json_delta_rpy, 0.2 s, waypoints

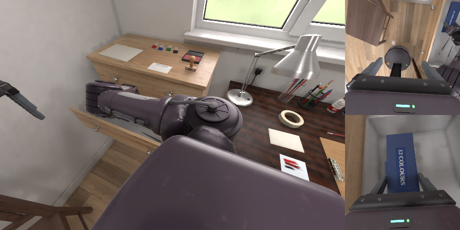R 621 -457 679, 57 -1 -82, -1 -100 1, 85. L 440 -58 1122, 0 0 -100, 0 -100 0, 110. Camera 87 -73 1343, 25 -58 -77, -92 -40 0

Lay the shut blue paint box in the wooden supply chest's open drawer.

{"right": {"position": {"x": 0.6, "y": 0.1, "z": -3.6}, "rotation": {"roll": -0.1, "pitch": -0.2, "yaw": 0.0}, "grip": 0.68}, "left": {"position": {"x": 0.0, "y": -0.5, "z": -4.2}, "rotation": {"roll": -0.1, "pitch": -0.1, "yaw": 0.0}}}
